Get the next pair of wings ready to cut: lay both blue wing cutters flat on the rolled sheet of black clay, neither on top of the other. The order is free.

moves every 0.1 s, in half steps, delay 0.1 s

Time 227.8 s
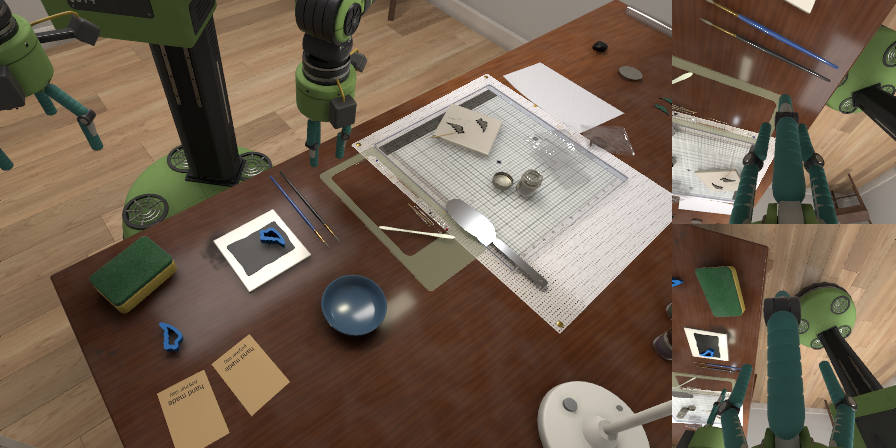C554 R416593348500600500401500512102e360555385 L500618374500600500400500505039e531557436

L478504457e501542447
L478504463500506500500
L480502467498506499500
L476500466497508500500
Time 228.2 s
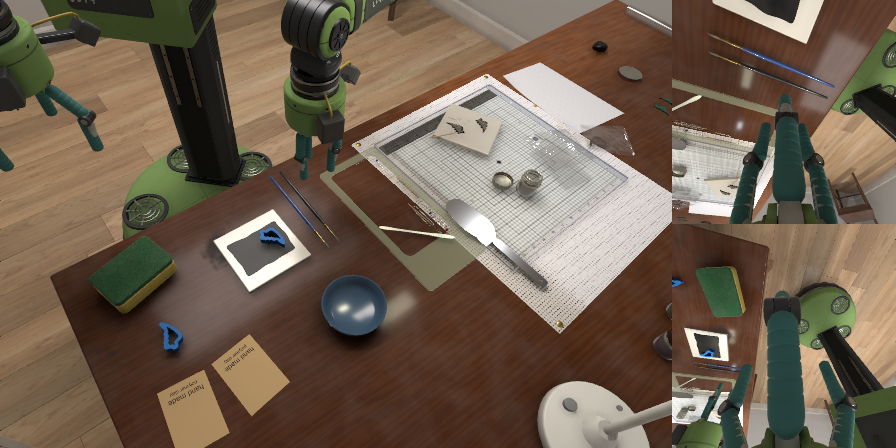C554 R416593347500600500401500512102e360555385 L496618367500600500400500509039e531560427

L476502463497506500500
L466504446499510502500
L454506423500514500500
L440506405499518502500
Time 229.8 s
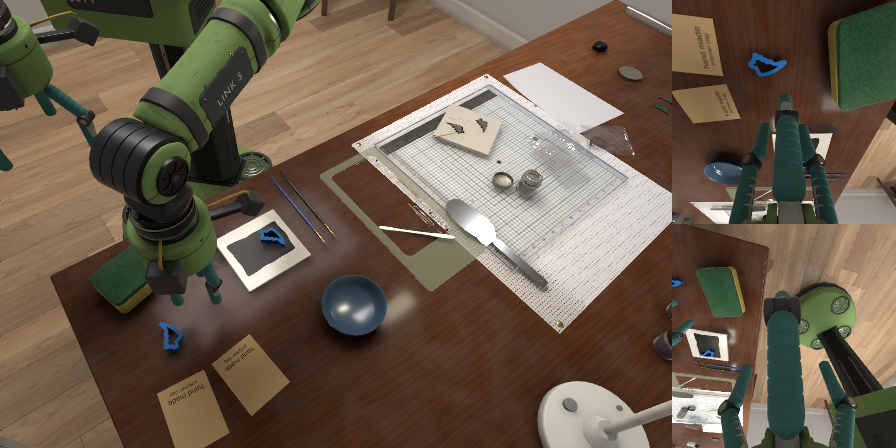C554 R416593347500600500401500512102e360555385 L461622313500600498410501543042e487553378

hold
hold
hold
L505498507
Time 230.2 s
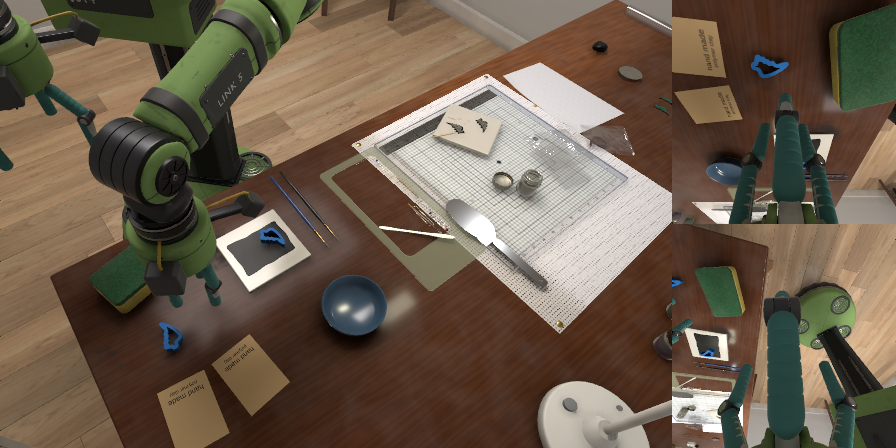C554 R416593347500600500401500512102e360555385 L461622313500600498410501543042e487553378

L510494516
L519488530
L527484547
L536482564
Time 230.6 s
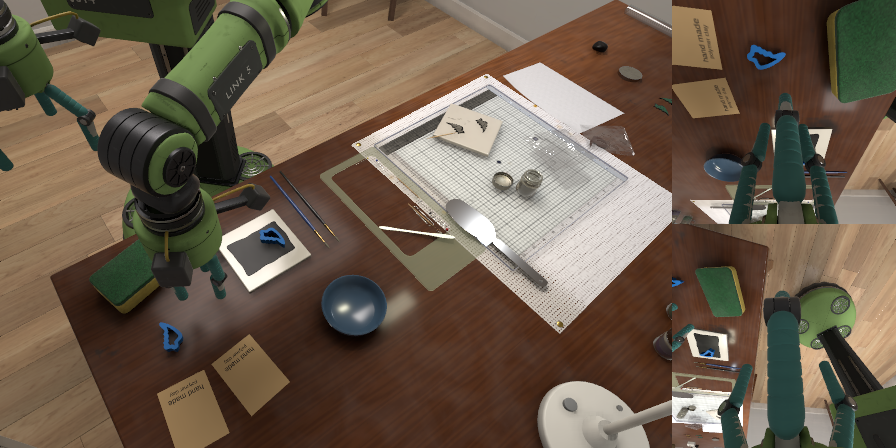C554 R416593347500600500401500512102e360555385 L463621316500600498410501543042e490552380

L542482579
L548480591502502501500
L552480599
L557478608503502500500
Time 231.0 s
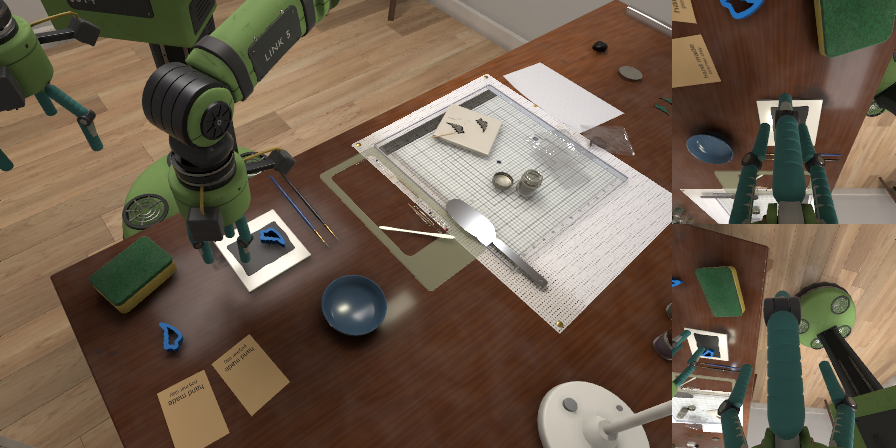C554 R416593347500600500401500512102e360555385 L472617331500600497410501544042e506547393

L562480612
L565480612
L564484609503502500500
L564488603e573568595
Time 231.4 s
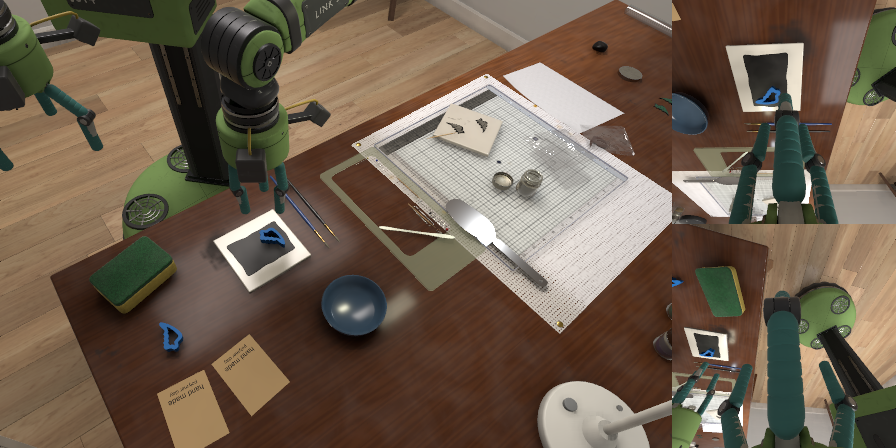C554 R416593347500600500401500512102e360555385 L482613350500600497410501544042e521550410

L562492597
L555496586
L546498574
L534500557504502498500
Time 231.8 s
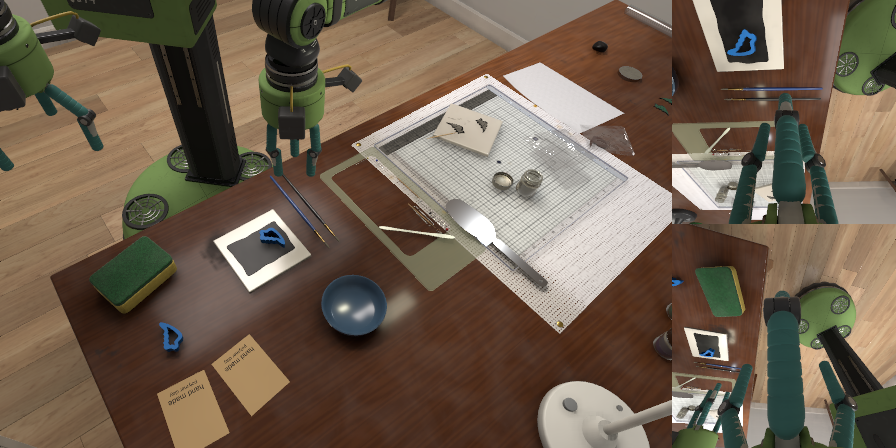C554 R416593347500600500401500512102e360555385 L492612365500600497411501545042e531566424

L525500540
L514500521
hold
hold
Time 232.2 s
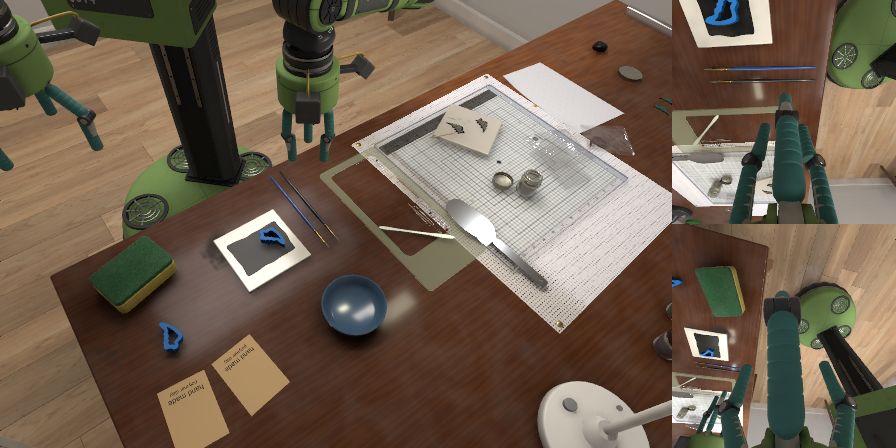C554 R416593347500600500401500512102e360555385 L495612370500600499411501546042e532572428

hold
hold
hold
L502500501502498501500
L503500500
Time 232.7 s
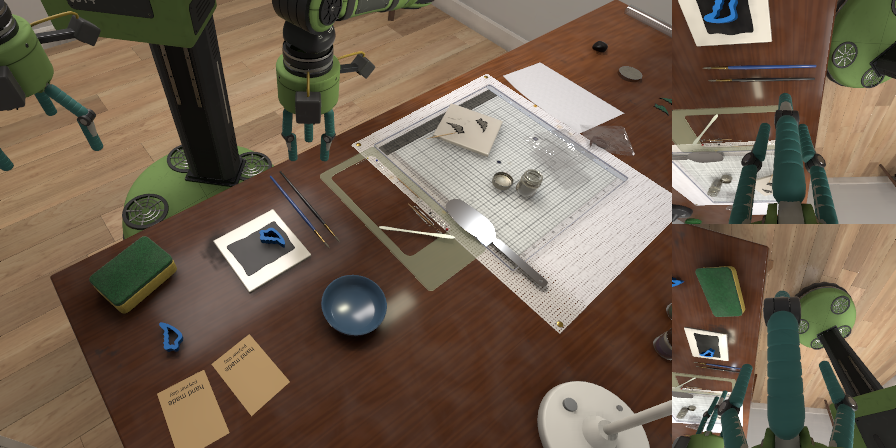C554 R416593347500600500401500512102e360555385 L495612371500600499411501546042e532572428

L506502499500496503500
L506504499
L507506498499496504500
L507506498499494504500
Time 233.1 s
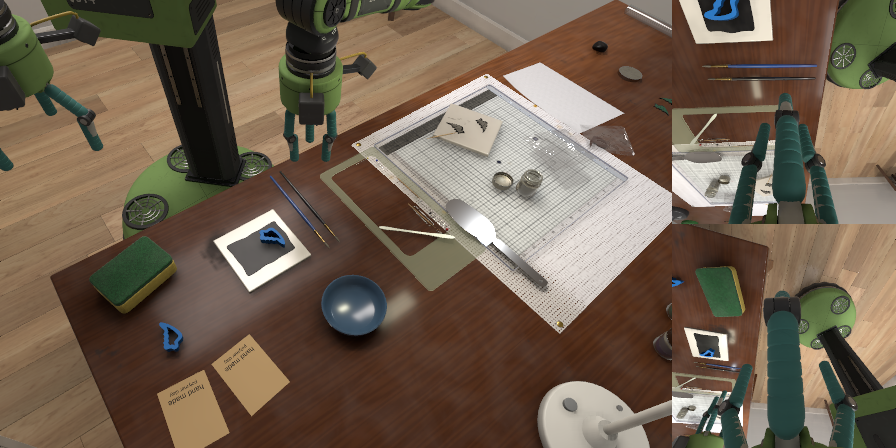C554 R416593347500600500401500512102e360555385 L496613371499600500410499544042e532573428

L507506495499494504500
L507508495499494504500
Re500498500 L505508494501494506500e500516500
Re500498500 L503512492501494506500e500522497
